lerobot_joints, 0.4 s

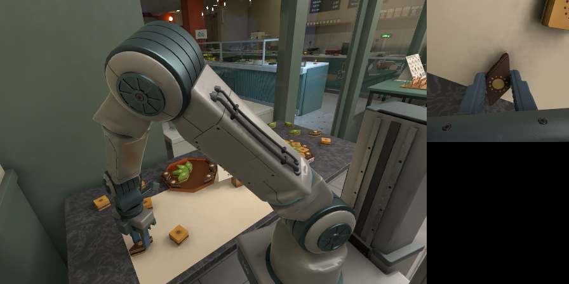R joints 6 37 -35 118 36 36 70, 422 -247 893, 0 0 -100, -70 72 0, 30. Torso joints 545. Base. Camera 330 231 1415, -27 -86 -44, -94 33 -6
{"j1.pos": 5.8, "j2.pos": 36.6, "j3.pos": -35.3, "j4.pos": 118.4, "j5.pos": 35.8, "j6.pos": 36.0, "j7.pos": 70.1, "grip.pos": 27, "t1.pos": 544.8, "forward.pos": 0.0, "left.pos": 0.0, "turn_left.pos": 0.0}

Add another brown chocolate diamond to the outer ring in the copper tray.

{"j1.pos": 4.9, "j2.pos": 35.5, "j3.pos": -36.4, "j4.pos": 118.3, "j5.pos": 34.8, "j6.pos": 37.2, "j7.pos": 70.9, "grip.pos": 24, "t1.pos": 544.8, "forward.pos": 0.1, "left.pos": 0.0, "turn_left.pos": 0.0}
